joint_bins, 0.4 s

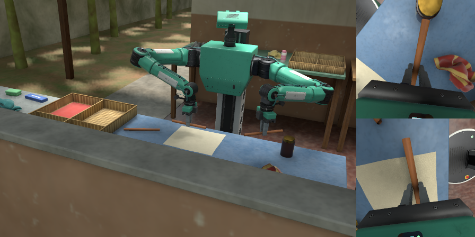R joints 100 30 -113 116 90 -70 -6, 481 -88 58, 0 0 -100, -100 0 0, 16. L joints 78 58 -71 102 85 -99 -8, 585 348 148, 1 0 -100, 77 64 1, 16. Torso joints 557. Base. Camera 2157 549 903, -84 -35 -41, -40 92 2

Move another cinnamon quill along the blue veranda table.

122 105 134 116 129 126 139 32 127 116 128 146 129 125 105 32 128 128 128 128
